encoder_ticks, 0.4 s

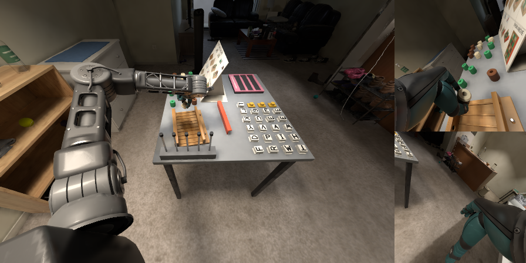R joints 22 114 -15 133 88 -52 43, 433 -366 163, 0 0 -100, 100 0 0, 96, tips 15 -12 123, 21 106 124, 4 106 125, -13 107 122. L joints -11 104 1 103 58 -98 113, 413 653 97, -6 18 -98, 15 -97 -19, 18, tips 15 -23 124, 15 -68 125, 6 -45 63, -10 -43 55. Torso joints 228. Base. Head 63 49. Camera 195 70 560, 30 59 -75, 89 -45 0
2298,3343,1880,3556,3044,1455,2542,96,15,-12,123,21,106,124,4,106,125,-13,107,122,1925,3233,2054,3220,2712,931,3338,18,15,-23,124,15,-68,125,6,-45,63,-10,-43,55,228,0,0,2048,2765,2602

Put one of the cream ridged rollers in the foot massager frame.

2299,3343,1879,3556,3045,1456,2541,96,15,-12,123,21,106,124,4,106,125,-13,107,122,1781,3326,2151,3208,2818,904,3221,3,17,-37,121,17,-53,121,6,-44,63,-10,-43,55,228,0,0,2048,2764,2602
